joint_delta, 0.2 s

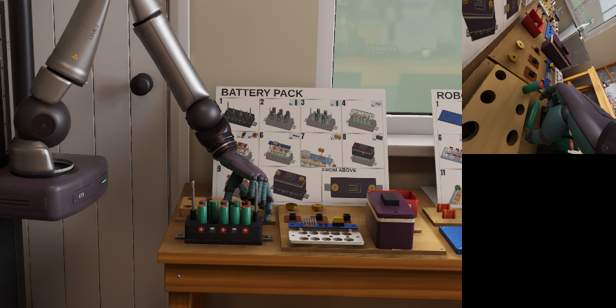R joints -28 28 -5 122 -87 26 104, 482 89 20, -2 -26 -97, 100 -8 0, 49, tips 15 3 124, 15 91 126, 6 44 74, -10 40 66, -21 39 60. Torso joints 572. Base. Camera 734 -1326 475, -20 96 -22, 98 20 1

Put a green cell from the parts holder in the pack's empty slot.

R496520495499463495544499t500500500i500500500m500500500r500500500l499500499 B500500500
